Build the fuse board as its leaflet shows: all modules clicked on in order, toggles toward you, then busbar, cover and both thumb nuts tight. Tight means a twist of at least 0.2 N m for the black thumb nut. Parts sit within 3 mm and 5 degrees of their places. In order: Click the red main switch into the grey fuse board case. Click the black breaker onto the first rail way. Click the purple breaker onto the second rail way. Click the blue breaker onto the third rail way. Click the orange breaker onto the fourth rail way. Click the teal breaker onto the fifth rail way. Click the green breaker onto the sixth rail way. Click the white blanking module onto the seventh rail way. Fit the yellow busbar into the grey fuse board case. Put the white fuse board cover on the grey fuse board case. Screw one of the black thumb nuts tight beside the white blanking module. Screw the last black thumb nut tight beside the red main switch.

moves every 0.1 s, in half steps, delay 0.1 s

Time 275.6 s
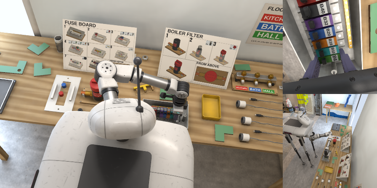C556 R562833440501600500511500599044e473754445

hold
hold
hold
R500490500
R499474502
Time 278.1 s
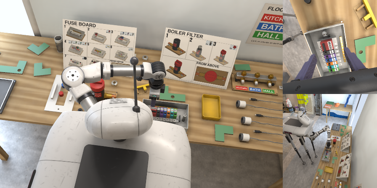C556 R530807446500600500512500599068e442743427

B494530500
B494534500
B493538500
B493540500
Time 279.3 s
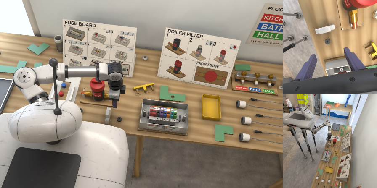C556 R482807443500600500512500599068e395743424

B496523500
B497517500
B498511500
hold
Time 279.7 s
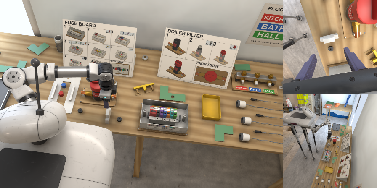C556 R473807442501600500512500599068e385743424

hold
hold
R501518498
R501536498
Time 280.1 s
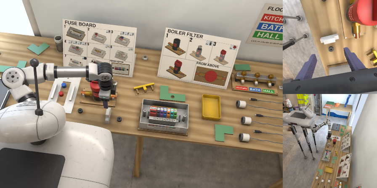C556 R473807443500600500512500599068e384743424

R503556499
R504562500
R503554499
R503536499
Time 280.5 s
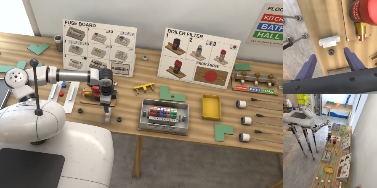C556 R473819442500600500512500599068e385747426

R500518500
R500506500
hold
hold
R497520501
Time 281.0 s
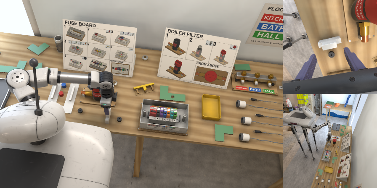C556 R474822442500600500512500599068e385750427

R496540500
R496552498500498500500
R498554499
R500548500
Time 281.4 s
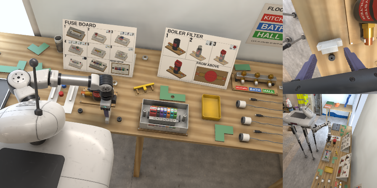C556 R473829442500600500511500599068e385753427

R499538502502500501460
R499522502502500501460
R502510501500500500460
hold
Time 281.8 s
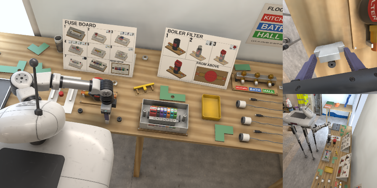C556 R473837442500600500511500599068e386756429

R500502500500500500460
R500500500500500500460
R500500500500500500490
R500502500500500500490
R500500500500500500490
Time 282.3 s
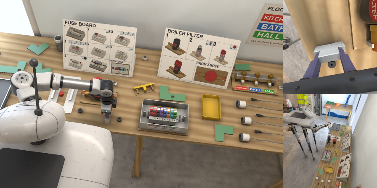C556 R473837442500600500511500599043e386757429

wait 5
R500480500
R498454499
R498424499
R501406498
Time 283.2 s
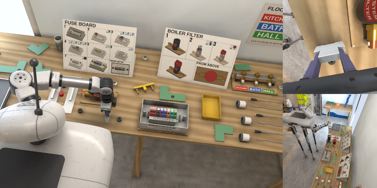C556 R473831442500600500511500599043e386754428

R507396499
R521400498
R553424500
R587454502
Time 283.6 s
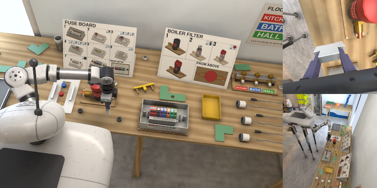C556 R476810442500600500511500599043e386744426

R607482502
R613496498
R614500496
R613498493
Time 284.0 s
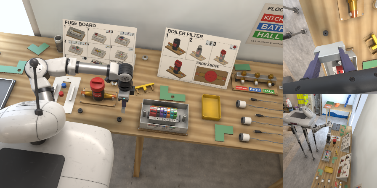C556 R498806442499600500511500599043e405740435

R610498494
R610496494
R609498496
R611498497
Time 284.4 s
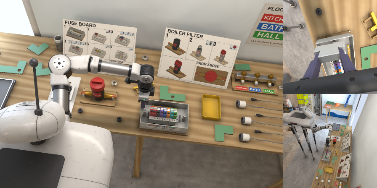C556 R521806440499600500511500599043e428740441

R610502499
R610502499
R608502498
R608500498
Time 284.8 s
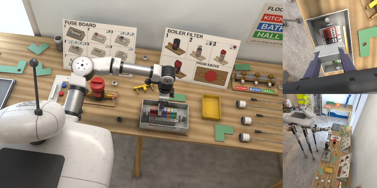C556 R544806440499600500511500599043e451743441

R606502499
R597508498
R569524498
R537536501
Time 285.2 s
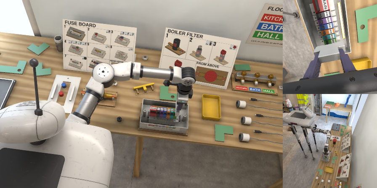C556 R564807439499600500511500599043e472746436

R512536503
R502528501
R498516499
hold
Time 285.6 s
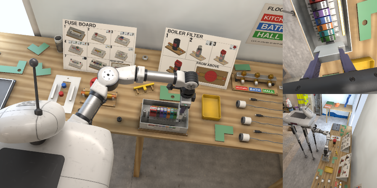C556 R567814439500600500511500599043e477751435

hold
hold
hold
R500522500
R499542502
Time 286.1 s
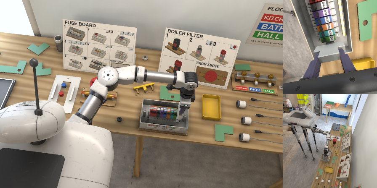C556 R567814439500600500511500599043e477751435

R499554502
R499552502
R498546499
R498536499
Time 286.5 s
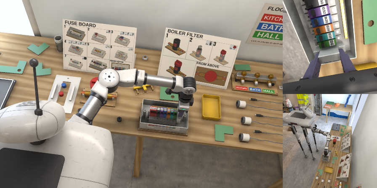C556 R567825439500600500511500599043e477756436

R500530500
R502530501
R503528499
R501522498
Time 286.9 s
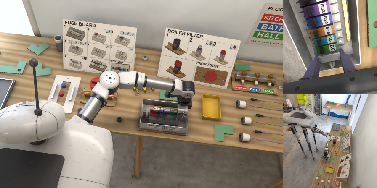C556 R567831439499600500511500599043e477759436

R501520498
R502520501
R501508503
R501500503
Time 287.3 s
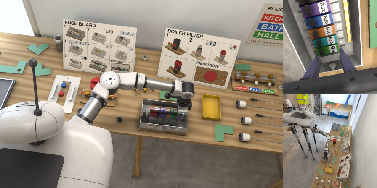C556 R567833439499600500511500599043e478760436

R501498503
hold
hold
R502498501501502498519
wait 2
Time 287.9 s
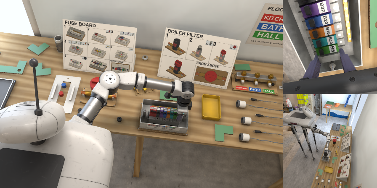C556 R567833439500600500511500599043e477760436

hold
R500500500500500500500
hold
R500488500
R500464500
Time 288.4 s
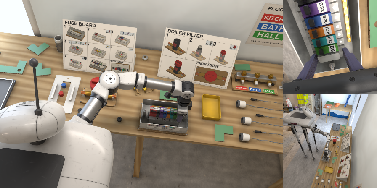C556 R567832439500600500512500599062e477760436

R493438506500512500500
R482420516500534500500
R464428536500550500480
R448452562500554500500
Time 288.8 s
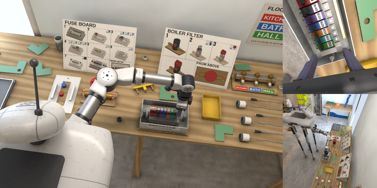C556 R564819442500600500527500596062e475755437

R434480578499552502500
R426492583500550500500
R424496582500550500500
R425498585500548500500
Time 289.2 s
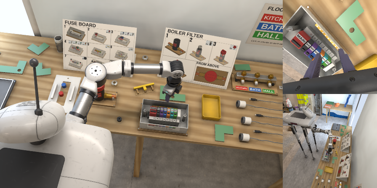C556 R551814457501600500560500580042e463753441

R427500585502548501500
R425502585502548501500
R422502581500548500500
R422502581499548502500
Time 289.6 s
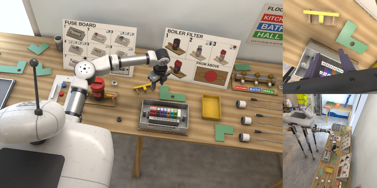C556 R535814475500600501584499555042e451754444

R434520569499542502500
R457552547500528500500
R480570524500514500500
R494564508502506501500
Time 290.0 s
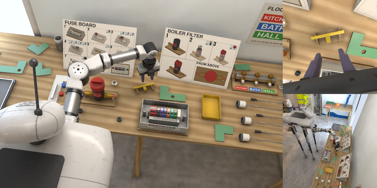C556 R523821487500600500595500532042e443758445

R499548502
R500534500
R499522502
hold
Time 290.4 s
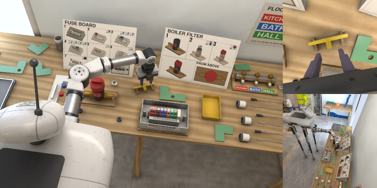C556 R523831488500600500595500530042e443763446

hold
hold
hold
R500520500
R498538499
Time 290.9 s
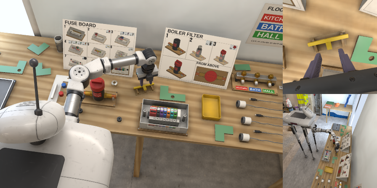C556 R523831488500600500595500530042e443764446

R498550499
R498548499498500499500
R500544500
R500536500500500500460
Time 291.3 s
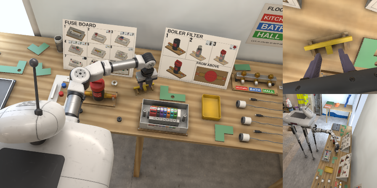C556 R523840488500600500595500530042e443768446

R500522500500500500460
R499510502500500500460
R499504502
hold
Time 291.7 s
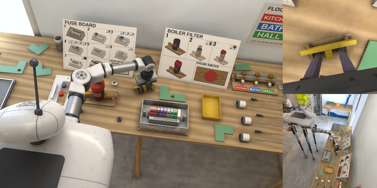C556 R523845488500600500595500530042e444771446

R500500500500500500469
hold
hold
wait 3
R500478500
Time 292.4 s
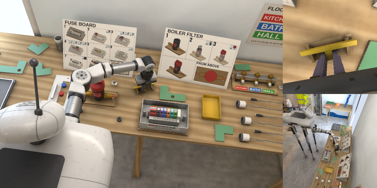C556 R523845488500600500595500530015e444771446

R500454500
R500428500
R499412497
R503402488500506500500
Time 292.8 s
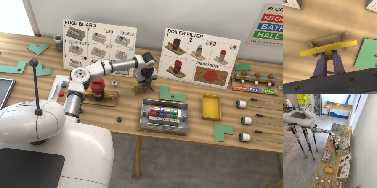C556 R523837488500600500595500530015e443767446

R511404476500514500500
R521428448500518500500
R533456423500518500500
R538480405500518500500
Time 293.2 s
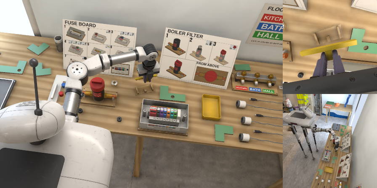C556 R525819483500600500597500523015e442757445

R538492401499518502500
R539498399497518501500
R542498401498518499500
R542498402500518500500
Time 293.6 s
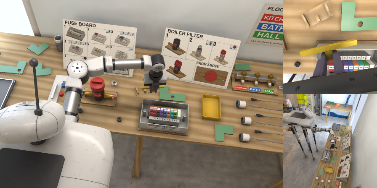C556 R532816462500600500600500510015e444754445

R541498404500518500500
R539502403498516499500
R535508406498516499500
R532516418500514500500
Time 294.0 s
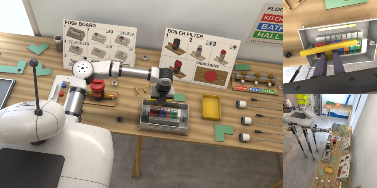C556 R541816442500600500600500497015e450753444

R527522435500512500500
R517526462
R506526487
R500516500
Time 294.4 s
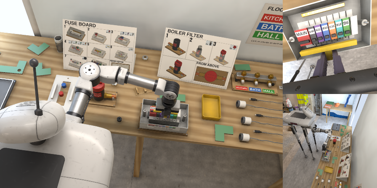C556 R546820429500600500599500489015e457755443

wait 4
R499500502
hold
hold
hold
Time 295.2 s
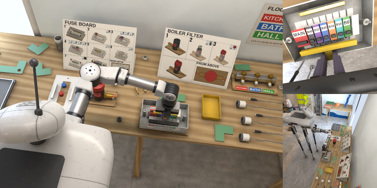C556 R546822429500600500599500489015e457756443

R500514496499502502500
R500526491
R501536494
R501536498
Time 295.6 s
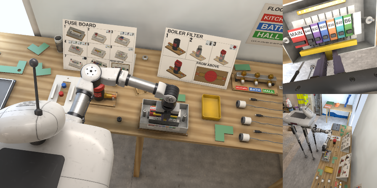C556 R546826428499600500599501488015e458757443

R500532500
R500524500
R501518498
R500516500
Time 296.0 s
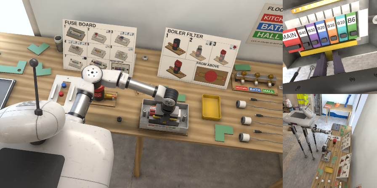C556 R546832428499600500599500488015e458760443

R500510500
hold
hold
R497502501499502502500
R497498501
